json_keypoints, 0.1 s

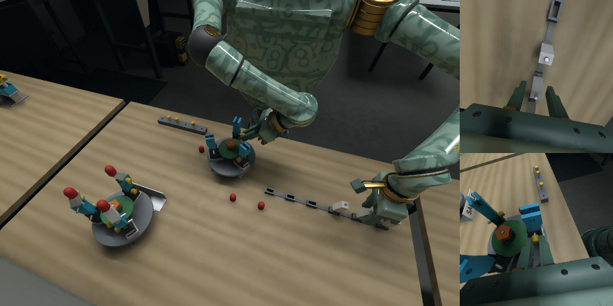R 356 -19 96, 1 -70 -71, -100 -1 0, 12. L 480 374 52, 0 0 -100, -100 -1 0, 40. Base. Camera 825 109 615, -58 -23 -79, -35 94 -2
{"right": {"points": [355.4, 65.8, 181.3, 372.5, -18.4, 96.0, 340.1, -18.8, 96.1]}, "left": {"points": [480.0, 373.5, 171.7, 450.5, 373.1, 51.6, 510.2, 373.9, 51.8]}, "base": [0.0, 0.0, 0.000]}

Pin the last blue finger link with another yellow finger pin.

{"right": {"points": [356.0, 60.1, 181.9, 366.8, -24.3, 96.6, 346.8, -24.5, 96.7]}, "left": {"points": [479.4, 372.8, 167.1, 449.9, 372.4, 47.0, 509.6, 373.1, 47.2]}}
